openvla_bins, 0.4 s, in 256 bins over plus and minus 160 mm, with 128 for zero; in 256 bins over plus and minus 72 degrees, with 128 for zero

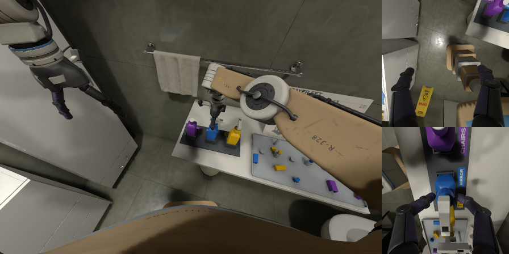R 121 -16 668, 4 63 78, 35 -74 58, 39, tips 0 -28 145, 0 28 146. L -268 -35 353, 0 61 79, 100 -3 2, 126, tips 0 75 146, 0 -74 147. Base. Camera 686, 0 -61 -79

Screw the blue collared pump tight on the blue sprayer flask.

128 109 104 129 125 128 85 128 127 128 128 128 128 128 128 128 128 128 128 255 128 128 128 128 128 128 128 128 128
